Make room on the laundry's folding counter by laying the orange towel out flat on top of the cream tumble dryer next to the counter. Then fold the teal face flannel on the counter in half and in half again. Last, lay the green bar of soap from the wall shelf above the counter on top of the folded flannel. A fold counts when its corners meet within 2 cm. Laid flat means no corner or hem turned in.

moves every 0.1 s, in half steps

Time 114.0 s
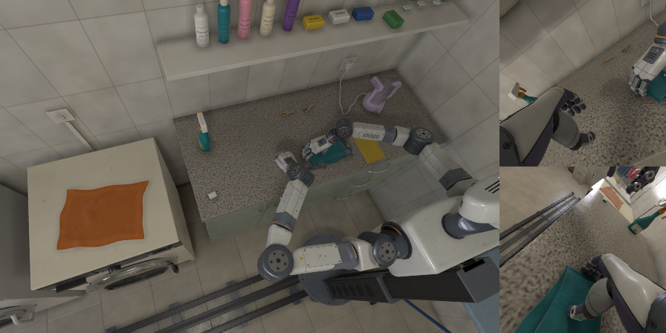C564 R618794408508600503406509468073t515502624i521590625m504590625r488592622l472593608e714732400 L570758375507599512534509406047t515485625i521422625m504422625r487422622l472420609e543706269

R502508500i501502499
Rt500506500i500494500m500494501r500494500l500493501
R504508501t500512500i500486500m500488500r500488500l500485501
R508508503501500496500t500512500
R510508503t500512500i500494500m500488500r500489500l500495500
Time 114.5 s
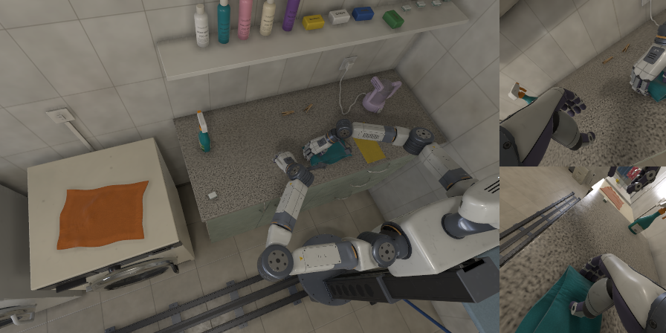C564 R618795408508600503406509468055t515511624i521581625m504580625r488581622l473579609e714732400 L570758375507599512534509406047t515485625i521422625m504422625r487422622l472420609e543707269

R511506505501500494500t500504500i500495500m500496500r500495500l500499500
R510506503t500503500m500497500r500496500
R510506503t500503500
R510508503502500496500t500505500i500497500r500496500l500496500
R511508505503500494500t501518497i500491499m500495499r500496500l500495500
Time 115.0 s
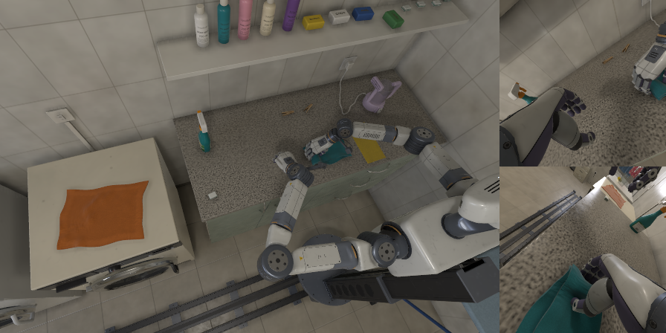C564 R619794409510599504406511468045t515517624i521579625m504576625r488575622l473577609e715732400 L570758375507599512534509406047t515485625i521422625m504422625r487422622l472420609e543707269

R511508505t502528493i500484498m500492499r500496500
R511508505501502494500m500491499r500496500l500496500
R510506503t501510497r500494500l500495500
R508504503503500494500t500500501i500496500m500495500r500493500l500493500
Rt499495503i500499501r500494500l500494500
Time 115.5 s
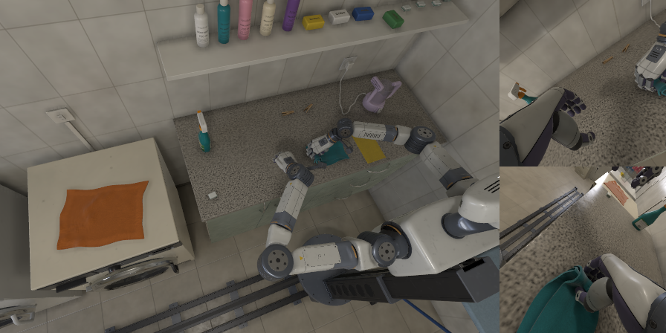C564 R621795410514599505406514468016t517536621i521566624m504567624r488567622l472569609e715731400 L570758375507599512534509406047t515485625i521422625m504422625r487422622l472420609e543707269

Rt499494503r500495500l500495500
Rt499495502m500498500r500496500
Rt499496501r500496500l500497500
Rt499496501
R504506501l500498500
Rt500497501i500501500
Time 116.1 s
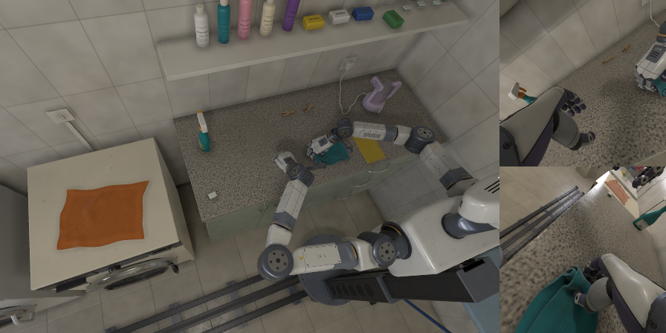C564 R621795409514599505406515468021t515529623i521566625m504565624r488562622l472563609e715731400 L570758375507599512534509406047t515485625i521422625m504422625r487422622l472420609e543707269

Rt500497501m500500501
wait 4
R506506503
R508506503501500496500t500506499i500497500m500498499
R510506503501500494500t501516495i500491498m500495498
R510506503503502492500t503527490i500485496m500492497r500499500
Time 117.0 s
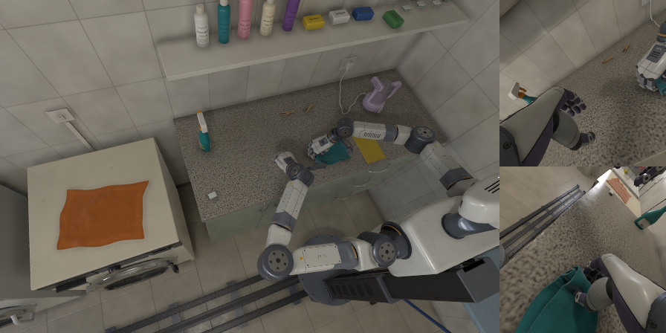C564 R622795410516599505407517468014t516534622i521563624m504563624r488562622l472563609e715730400 L570758375507599512534509406047t515485625i521422625m504422625r487422622l472420609e543707269

R510504503503502494500t503527489i500485496m500491497r500498500l500499500
R508502503503500494500l500498500
R508502503501500496500t502520491i499487496m501493498r500497500l500497500
R508502503t502521491i499486496m501492498l500497500
R510500503i499485495m501491497r500497499
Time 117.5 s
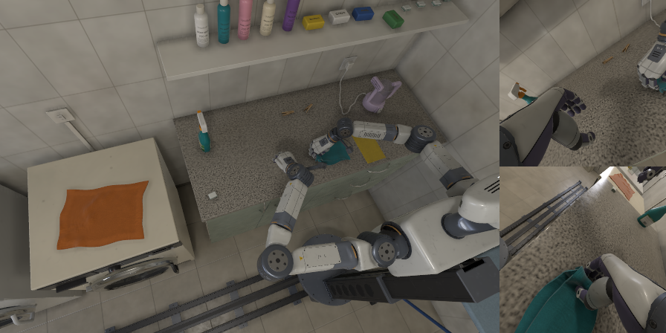C564 R624795410519598507407520469006t516540621i521562625m504560625r488559622l472560609e715729400 L570758375507599512534509406047t515485625i521422625m504422625r487422622l472420609e543707269

R509500505t502522490r500497499l500498500
R509500505t502523490i499484495m500491497r500496499l500498500
R508500503m500491497
R508498503i499483494l500498500
R506498503t503524489m501490497r500497500
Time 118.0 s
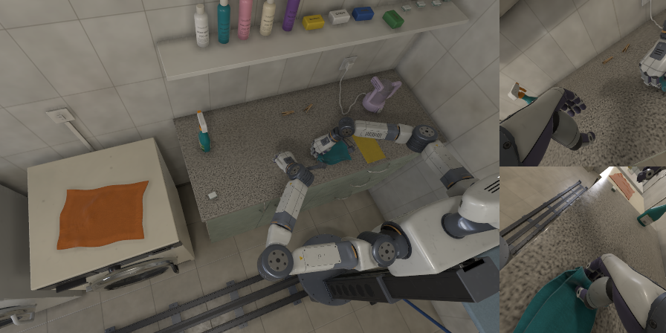C564 R626794411519598507407520469006t516540622i520561625m504559625r488557622l472558609e716729401 L570758375507599512534509406047t515485625i521422625m504422625r487422622l472420609e543707269

Ri500482493m501490496l500498500
R502500500
Rt503525488r500497499
hold
Rt502525488
R506488503500500502500m500490496
R515466506497500506500l501499500
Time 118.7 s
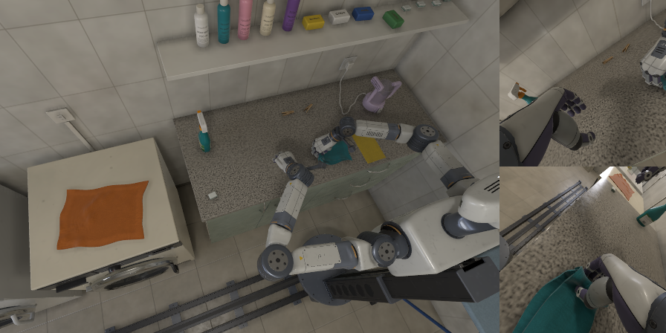C564 R626794411519598506407520469006t517540622i521561625m504559625r487556622l472556609e717729401 L570758375507599512534509406047t515485625i521422625m504422625r487422622l472420609e543707269

R533448512497500510500
R548444516494500515500i499482493
R566452521493500519500e594492508
R576466524493500523500e605504501
R577482526493500523500e599512495
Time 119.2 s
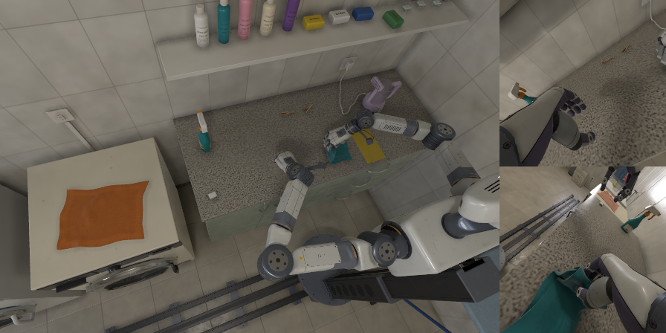C564 R639782415504600502405505468005t516540622i520561625m504559626r487555622l472555609e735727403 L570758375507599512534509406047t515485625i521422625m504422625r487422622l472420609e543706269

R568498523491500521500
R548504518494500515500
R523504509
hold
hold
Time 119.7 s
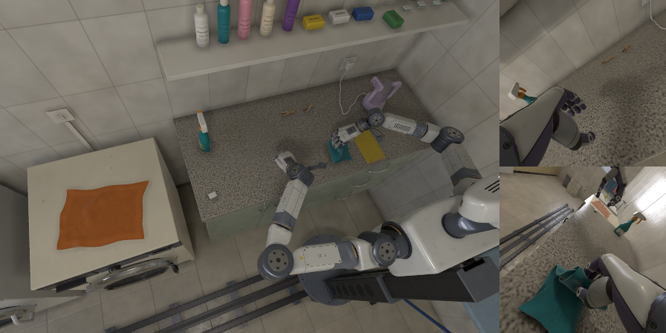C564 R647782418495600499405495468005t516540622i520562625m504559626r487555622l472555609e747730401 L570758375507599512534509406047t515485625i521422625m504422625r487422622l472420609e543706269

Rm501489495
hold
R502502500500502502500
R506508499499508504500
R511514495498514504500
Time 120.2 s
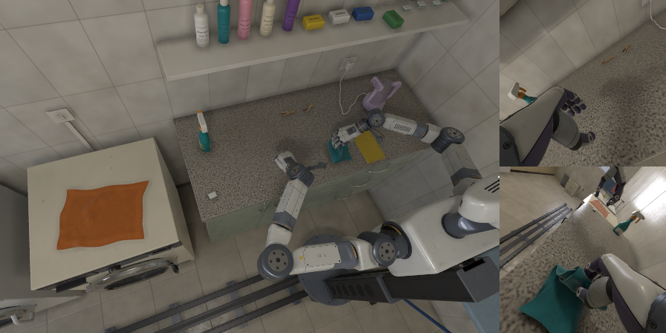C564 R648783418494600499405494471005t516540622i520562625m505559626r487555622l473555609e748731401 L570758375507599512534508406047t515485625i521422625m504422625r487422622l472420609e543706269

R513516492497518506500
R515516492499520506500
R515518494499518506500
R513516496499516504500
R506510497498510504500
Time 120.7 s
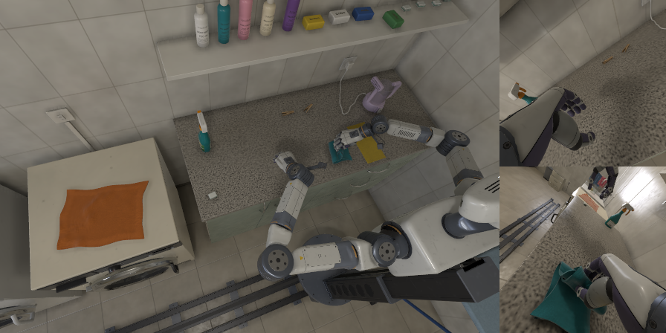C564 R651787417490600499402490485005t516540622i521561625m505559626r487556622l473555609e755733399 L570758375507599512534509406047t515485625i521422625m504422625r487422622l472420609e543706269

R502504498500506502500
hold
R500500500
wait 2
Rt503524489m500490496
Rt501511495i500492497m500499498r500506501l499507502
Rt499486502i500512500m499516500r500516501l498522503
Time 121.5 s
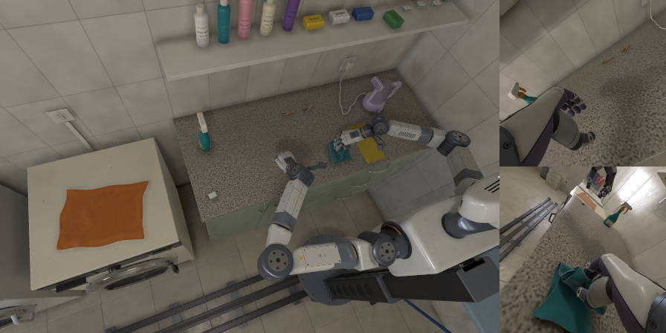C564 R651787416490599499401490486006t516540622i521562625m504560626r487557623l472556610e756733398 L570758375507599512534509406047t515485625i521422625m504422625r487422622l472420609e543706269

Rt499468503i500524501m500521500r501527500l499528501
Rt499464502i500527500m500526499l500522499
Rt500473500m500518499l501513497
Rt500489499i500507499m500509499r500509499l502509497
Rt500498500i500501500
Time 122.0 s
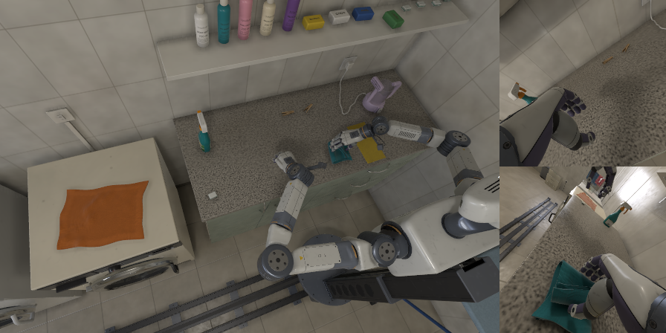C564 R651787416490599499401490486069t515505624i521589625m504588625r488583623l471585610e756733398 L570758375507599512534509406047t515485625i521422625m504422625r487422622l472420609e543706269

Rt500501500i500499500
Rr500502499
Rl499504499
hold
hold
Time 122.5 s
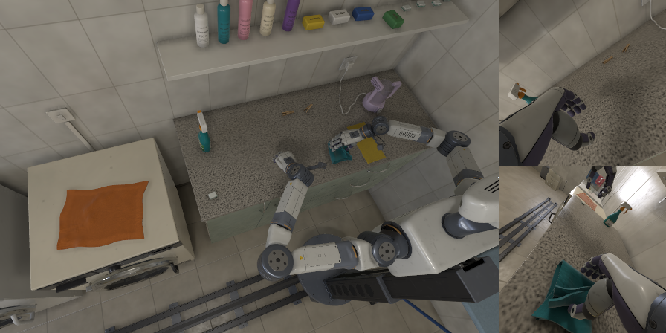C564 R651787416490599499401490486068t515505624i521588625m504588625r488589621l473590609e756733398 L570758375507599512534509406047t515485625i521422625m504422625r487422622l472420609e543706269

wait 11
R502500500500500498500
R516498502501500492500
R534496504502500486500
R551496509502500484500e524474499
R563498508502500484500e533474496
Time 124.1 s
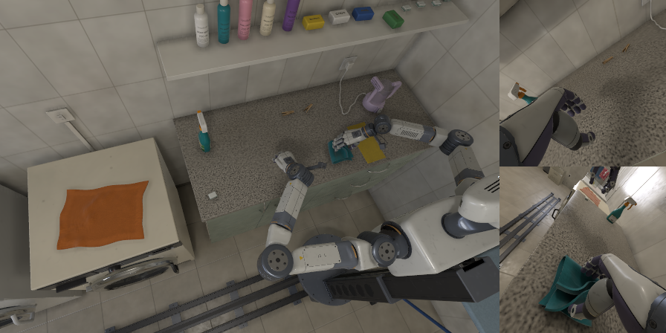C564 R656787417497600500401497486068t515505624i521588625m504588625r488589621l473591609e759730398 L570758375507599512534508406047t515485625i521422625m504422625r487422622l472420609e543706269

R571500509502500486500e541476491
R577500512502500486500
R581500512502500488500
R579492510501500490500
R571462509500500498500
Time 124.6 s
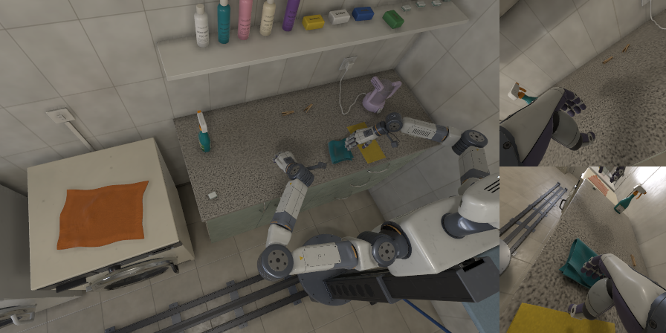C564 R675786420507600501401507487068t515505624i521588625m504588625r488589621l473591609e770726395 L570758375507599512534509406047t515485625i521422625m504422625r487422622l472420609e543707269

R560432508499498506500
R541422507498500512500
R528436504496500512500
R512462502
hold
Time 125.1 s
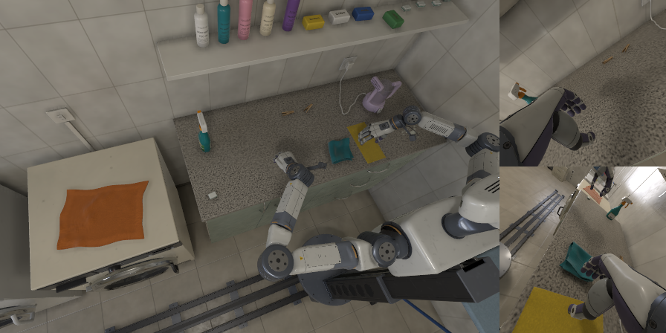C564 R684772421500600500401500486068t515505624i521588625m504588625r488589621l473591609e780722390 L570758375507599512534509406047t515485625i521422625m504422625r487422622l472420609e543707269

hold
hold
hold
R481508490505494505500t500513500i500488500m500488500r500488500l500488500
R458518481513490510500e487510506
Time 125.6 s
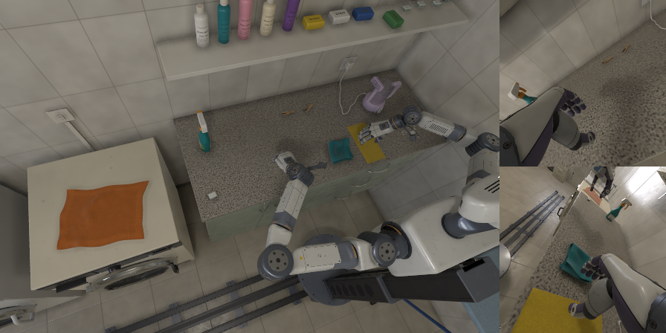C564 R682773420499600502401499484057t515510624i521583626m504583625r488583621l473584610e779722390 L570758375507599512534509406047t515485625i521422625m504422625r487422622l472420609e543706269

R432530467520484517500t500512500i500489500m500488500r500488500l500489500e479520509
R420536462524480519500t500507500i500497500m500499500r500495500e472522513
R417542459524478519500t500501500i500498500m500498500l500499500
R424546462522480519500t500506499i500495499m500498500
R447552473516488514500t501517496i500488498m500493499
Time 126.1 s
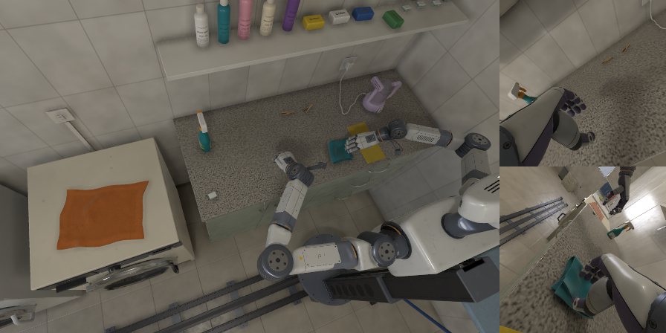C564 R663782412483597518406489468038t515521624i521573625m504575625r488575621l473577609e773728393 L570758375507599512534508406047t515485625i521422625m504422625r487422622l472420609e543707269

R472554486509494507500t500504500i500497500m500499500
R491552495504498502500t500495501i500504501
R498544498t499489502
R500528500
hold
